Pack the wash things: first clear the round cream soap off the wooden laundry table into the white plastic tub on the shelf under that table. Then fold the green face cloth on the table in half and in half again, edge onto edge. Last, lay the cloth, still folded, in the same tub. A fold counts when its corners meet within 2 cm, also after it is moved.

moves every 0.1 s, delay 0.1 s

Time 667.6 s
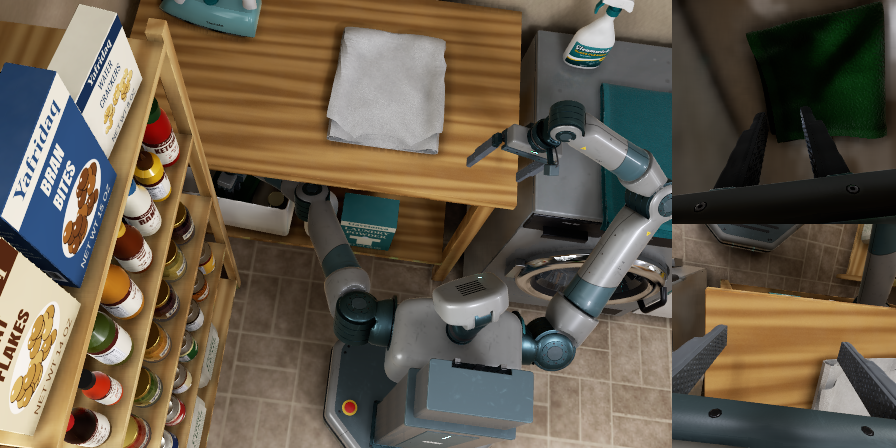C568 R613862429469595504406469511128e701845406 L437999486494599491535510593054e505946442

L490452521513504517540
L492463516510503513525
hold
hold
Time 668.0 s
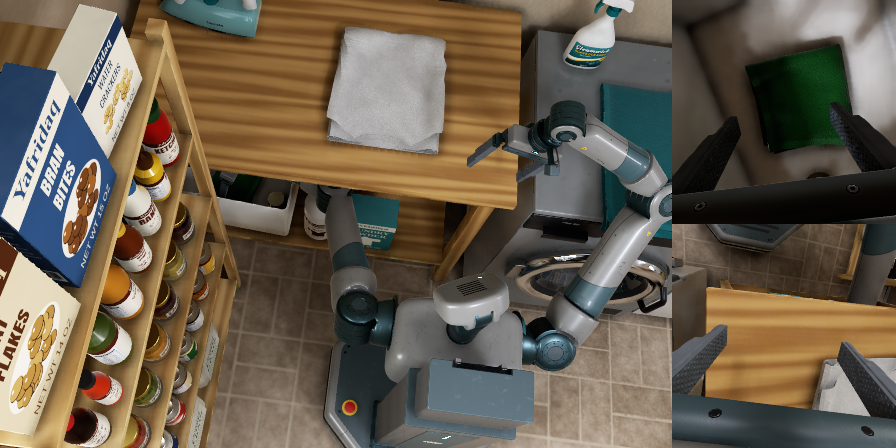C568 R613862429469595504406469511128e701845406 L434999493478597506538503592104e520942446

hold
L500498500500500501500
hold
L501499498499500500460
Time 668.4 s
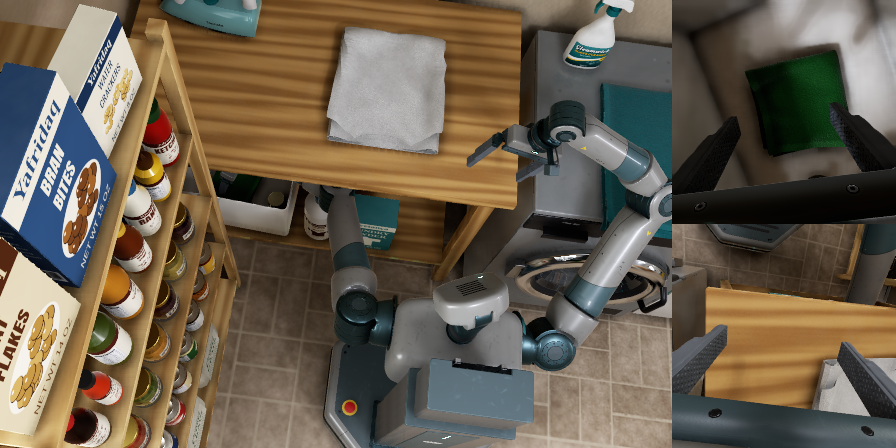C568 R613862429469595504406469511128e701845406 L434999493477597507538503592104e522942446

L504506492496499498460
L507515485491498495460
L511526477486496492471
L514532470482496490500
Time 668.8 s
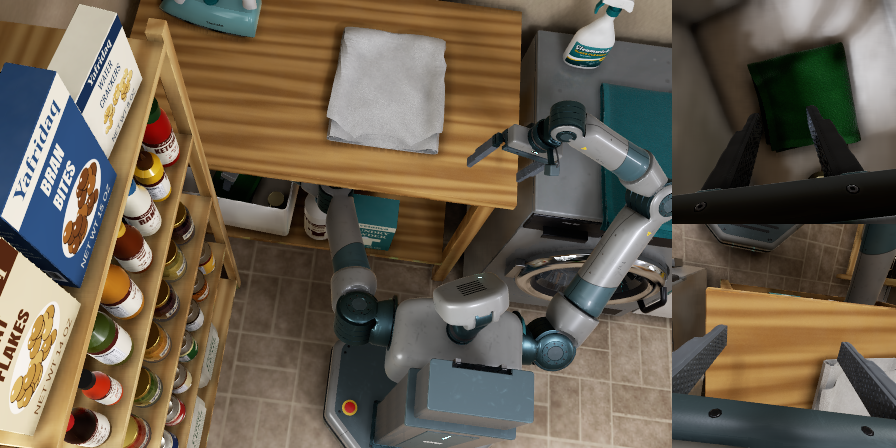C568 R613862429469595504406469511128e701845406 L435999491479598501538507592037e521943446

L515537469482496489500
L514538472484496491500
L511537479489497493500
L508534487
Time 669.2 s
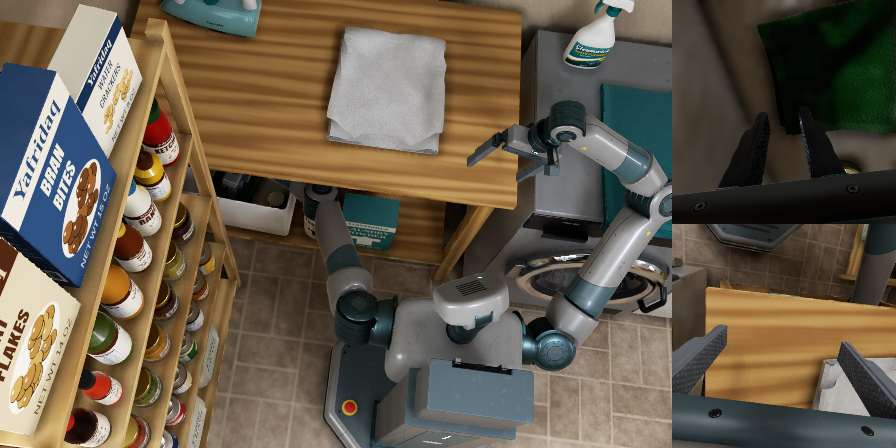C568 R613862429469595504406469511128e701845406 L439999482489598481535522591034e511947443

L505528493
L503522496
L502514499501500500500
L501507502503499499500
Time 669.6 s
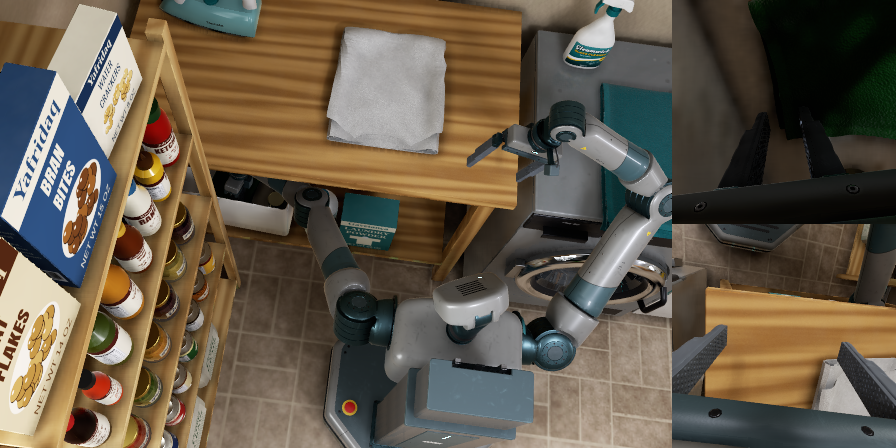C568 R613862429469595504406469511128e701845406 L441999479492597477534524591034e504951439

L502503508507498498500
L503502515511496497500
L504502522515494496500
L505502527519493495500
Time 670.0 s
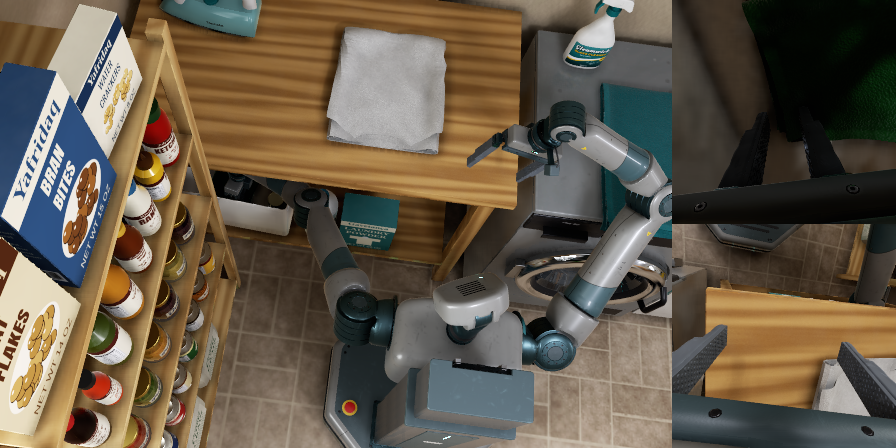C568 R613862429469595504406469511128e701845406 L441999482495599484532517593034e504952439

L506503530521492495500
L506503531522492495500
L505503528521493496500
L504502522518494497500
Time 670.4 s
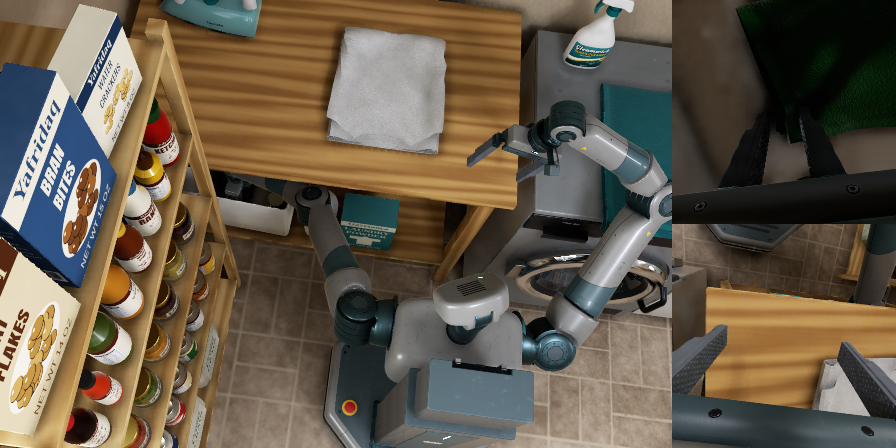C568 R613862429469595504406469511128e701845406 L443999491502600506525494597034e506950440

L503501514513496498500
hold
hold
hold
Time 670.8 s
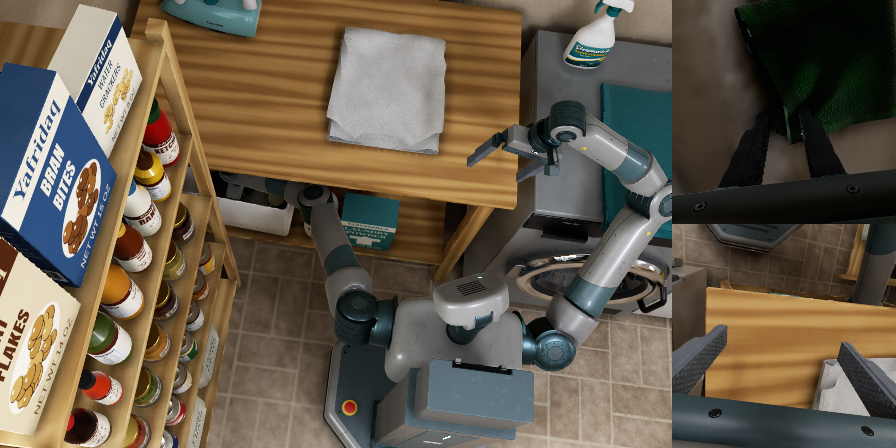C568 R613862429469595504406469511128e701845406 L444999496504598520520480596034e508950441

hold
L500499500500500500466
hold
hold
